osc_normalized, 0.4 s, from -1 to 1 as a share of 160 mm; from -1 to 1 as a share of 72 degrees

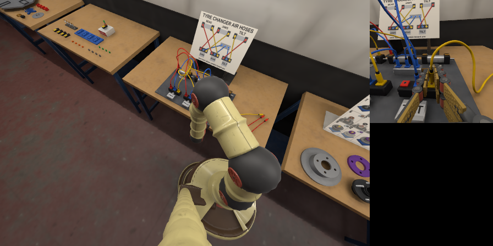R 545 100 86, 94 -27 -18, -28 -96 0, 12. Base. Camera 34 205 854, 41 7 -91, 18 -98 0

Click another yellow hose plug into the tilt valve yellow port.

[-0.008, -0.002, -0.092, 0.000, 0.000, 0.000, 1.00, 0.000, 0.000, 0.000]
